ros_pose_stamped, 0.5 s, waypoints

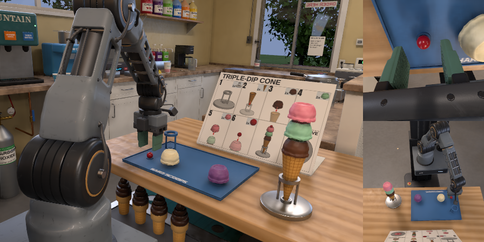R 468 150 55, 0 0 -100, 0 -100 0, 45. Base. Camera -215 -395 374, 82 51 -26, 54 -84 4
pose: {position: {x: 0.4677, y: 0.1498, z: 0.0548}, orientation: {x: -1.000, y: 0.000, z: 0.000, w: 0.001}}
gripper: {position: 0.0452}
base: {forward: 0.0000, left: 0.0000, turn_left: 0.000}

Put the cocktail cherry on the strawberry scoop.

pose: {position: {x: 0.4675, y: 0.1511, z: 0.0500}, orientation: {x: -1.000, y: 0.000, z: 0.000, w: 0.001}}
gripper: {position: 0.0392}
base: {forward: 0.0002, left: 0.0000, turn_left: 0.000}
